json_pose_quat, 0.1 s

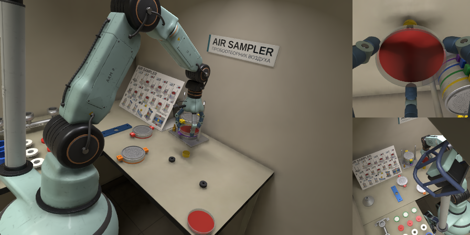R 441 -90 145, 0 -1 -100, 76 65 -1, 84, tips 0 -50 146, 43 25 147, -43 25 146. Base. Camera -297 -462 586, 77 47 -43, 56 -82 10
{"arm": {"position": [0.441, -0.090, 0.145], "rotation": [0.002, 0.416, 0.909, -0.004], "gripper": 0.084, "thumb": [0.000, -0.050, 0.146], "index": [0.043, 0.025, 0.147], "middle": [-0.043, 0.025, 0.146]}, "base": [0.000, 0.000, 0.000]}

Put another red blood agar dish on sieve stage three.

{"arm": {"position": [0.470, -0.049, 0.161], "rotation": [0.003, 0.404, 0.915, 0.000], "gripper": 0.069, "thumb": [0.000, -0.036, 0.145], "index": [0.023, 0.015, 0.144], "middle": [-0.025, 0.014, 0.143]}}
